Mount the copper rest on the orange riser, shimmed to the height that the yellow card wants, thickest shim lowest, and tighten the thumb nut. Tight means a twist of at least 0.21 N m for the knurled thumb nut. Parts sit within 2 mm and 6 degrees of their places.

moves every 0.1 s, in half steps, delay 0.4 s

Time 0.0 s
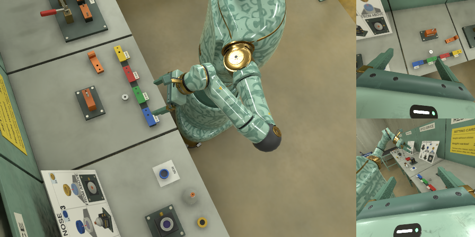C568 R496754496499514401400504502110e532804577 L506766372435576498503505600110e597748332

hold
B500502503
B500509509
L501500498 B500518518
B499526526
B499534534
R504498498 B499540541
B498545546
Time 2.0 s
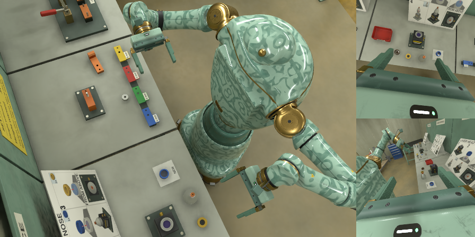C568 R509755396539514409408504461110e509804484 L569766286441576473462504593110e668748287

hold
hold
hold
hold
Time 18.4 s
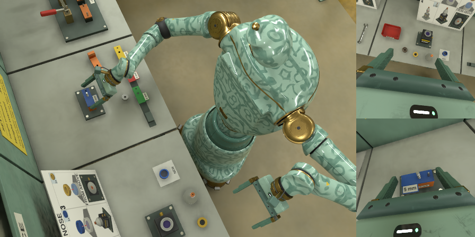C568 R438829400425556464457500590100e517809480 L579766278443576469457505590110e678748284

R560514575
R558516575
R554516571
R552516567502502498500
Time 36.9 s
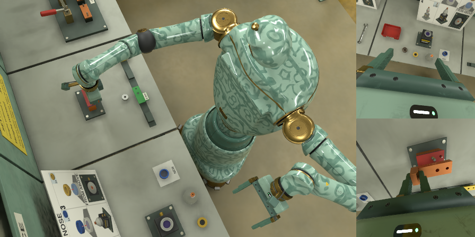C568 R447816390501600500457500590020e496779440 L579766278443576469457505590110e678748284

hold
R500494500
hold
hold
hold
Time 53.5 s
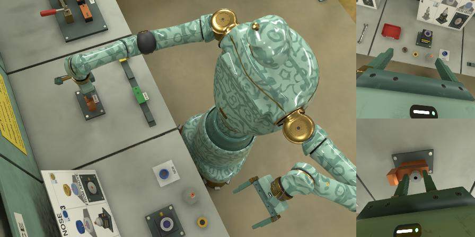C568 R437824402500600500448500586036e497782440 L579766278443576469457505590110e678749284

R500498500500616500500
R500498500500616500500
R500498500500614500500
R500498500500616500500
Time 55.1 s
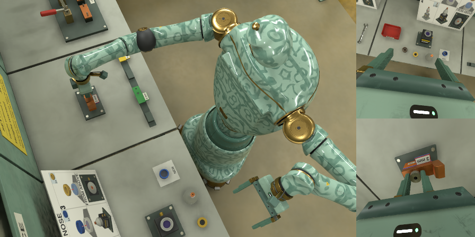C568 R437825402499600501525501403027e496780442 L579766278443576469457505590110e678748284

R500498500498566500515
R500498500498510500509
R500500500498456500500
R500500500500416502500
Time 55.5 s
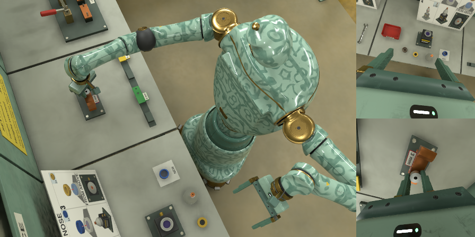C568 R437825402500600501443501418027e496779442 L579766278443576469457505590110e678748284

R500500500500394502500
R502500502500384500500
R502498500500384500500
R500498500500384502500
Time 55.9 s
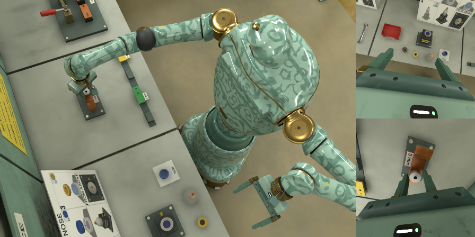C568 R437824402500600500448500415036e496779442 L579766278443576469457505590110e678748284

R500500500502384502500
R500500502502382502500
R500498502500384500500
R500498502500384500500
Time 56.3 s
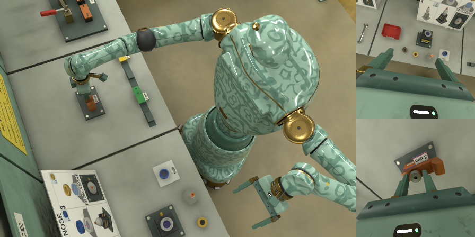C568 R437824402500600500533500405036e496780442 L579766278443576469457505590110e678748284

R502500500500384502500
R502500500502384502500
R500498500502384500500
R500498500500384500500
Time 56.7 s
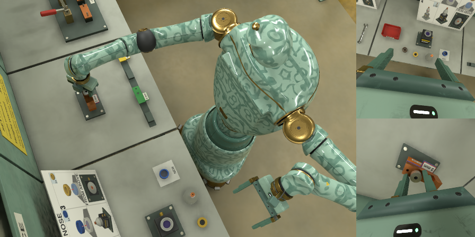C568 R437824402500600500594500466036e496781441 L579766278443576469457505590110e678748284

R500500500500384502500
R500500502500384502500
R502498500500382500500
R502498500500384500500
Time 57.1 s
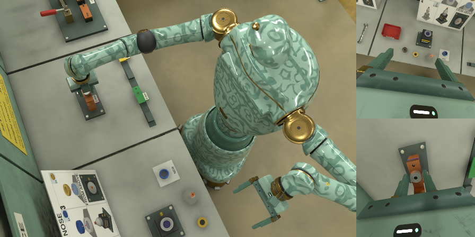C568 R437824402500600500585500553036e497781441 L579766278443576469457505590110e678748284

R500500500500388502500
R500500500500406502500
R500498500500430500500
R500498502500462500500
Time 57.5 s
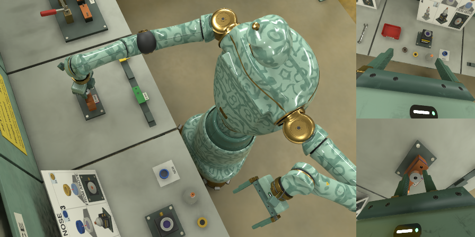C568 R437824402500600500523500597036e497781440 L579766278443576469457505590110e678748284

hold
hold
hold
R500498500500528500479
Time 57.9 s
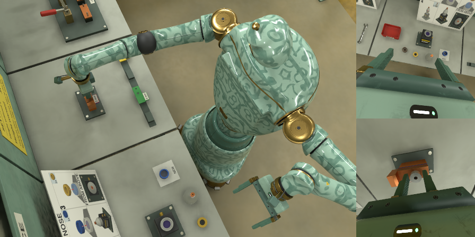C568 R437824402500600500450500587036e497782440 L579766278443576469457505590110e678748284

R500498500500560500500
R502500500500586500500e498496506
R500500500500606500500
R500500500500614500500
R500500500500618500500
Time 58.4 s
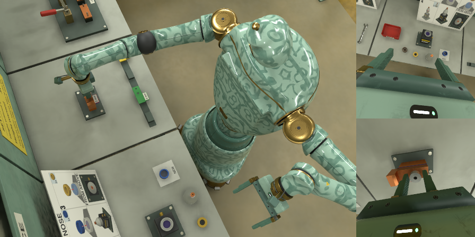C568 R437824402500600500456500590027e497782440 L579766278443576469457505590110e678748284

R500500500498616498500
R500500500498616500500
R500500500500616500500
R500500500500616500500
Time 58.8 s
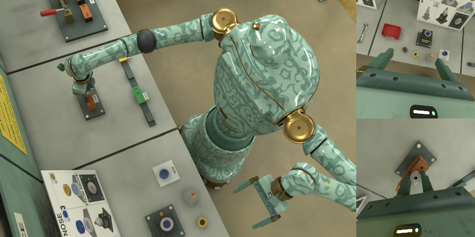C568 R437824402500600501530500595026e497781441 L579766278443576469457505590110e678748284

R500500500498616500500
R500500500498616500500
R500500500498616500500
R500500500498618500500
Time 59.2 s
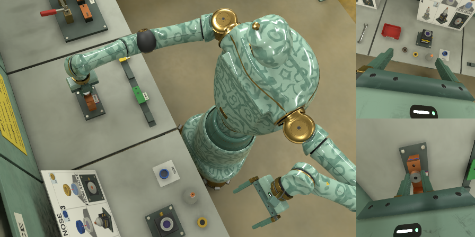C568 R437825402500600501593500536026e497781441 L579766278443576469457505590110e678748284

R500500500498616500500
R500500500498616500500
R500500500498618498500
R500500500498616498500
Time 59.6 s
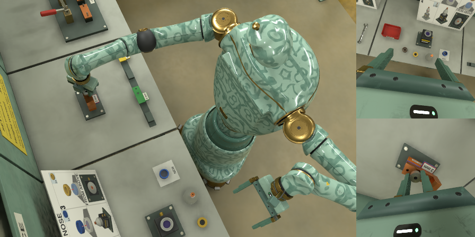C568 R437825402499600501586501449026e496781442 L579766278443576469457505590110e678748284

R500500500498614500500
R500500500498612500500
R500500500498594500500
R500500500498566500514e496494508
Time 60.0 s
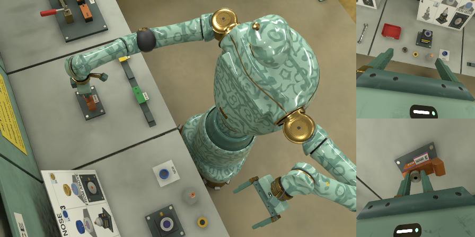C568 R437825402500600501514501401026e496780442 L579766278443576469457505590110e678748284

R500500500498512500510
R500498500498458500500
R500498500500418500500
R500498500500392502500
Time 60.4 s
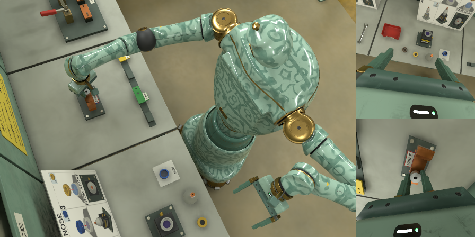C568 R437825402500600501438501422026e496780442 L579766278443576469457505590110e678748284

R500500500500384502500
R500500502500384500500
R502500500500384500500
R502498500500382502500
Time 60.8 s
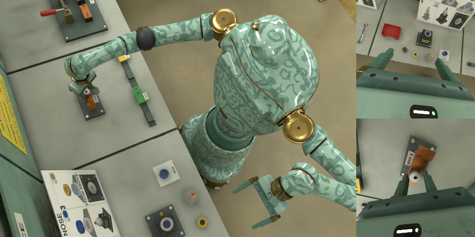C568 R437825402500600501456501410036e496779442 L579766278443576469457505590110e678748284

R500498500502382502500
R500498502502384500500
R500500500500386500500
R500500500500384502500
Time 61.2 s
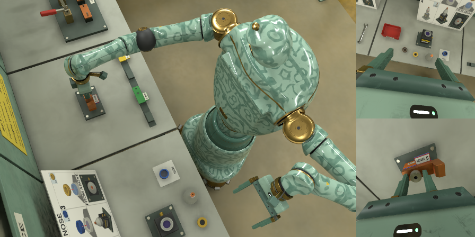C568 R437825402500600500543500410036e496780442 L579766278443576469457505590110e678748284

R502498502500384502500
R502498502500384500500
R500500500500384500500
R500500500500384502500
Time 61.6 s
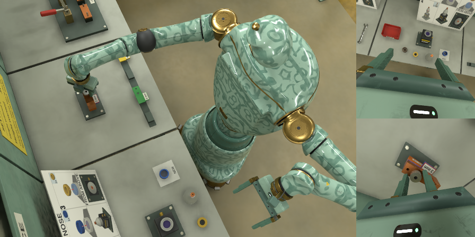C568 R437825402500600500597500478036e496781441 L579766278443576469457505590110e678748284

R500500500500384502500
R500500500500384502500
R500498500500384502500
R502498500502388502500
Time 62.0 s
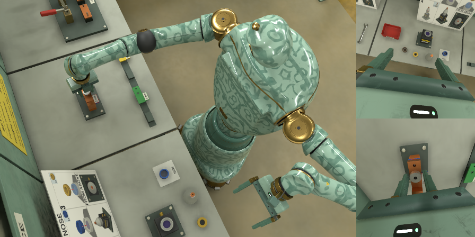C568 R437825402500600500585500553036e497781441 L579766278443576469457505590110e678748284

R502498500500406500500
R500500500500430500500
R500500502500462500500
hold
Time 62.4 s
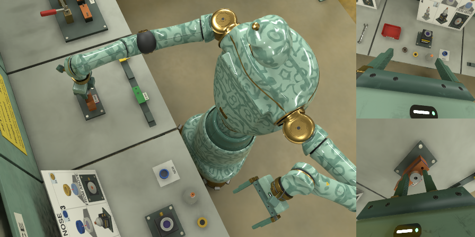C568 R437825402500600500501500600036e497782441 L579766278443576469457505590110e678748284

hold
R500498500
hold
R500498500500504502479
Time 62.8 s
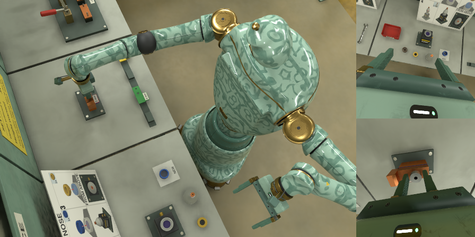C568 R437825402500600500450500587036e497782440 L579766278443576469457505590110e678748284

R500500500500528500500
R502500502500556500500
R502500500500584500500
R502500500498606500500
R502500500498614500500
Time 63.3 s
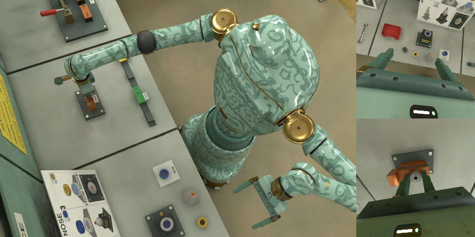C568 R437825402500600500450500586031e497782440 L579766278443576469457505590110e678748284

R502500500498616498500
R502500500498616498500e498492504
R502500500498618498500
R500500500498616500500
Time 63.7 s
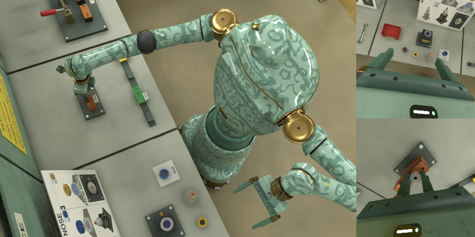C568 R437825402499600501520500598027e497782441 L579766278443576469457505590110e678748284

R500500500498616500500
R500500500498618500500
R500500500498618500500
R500500500498616500500
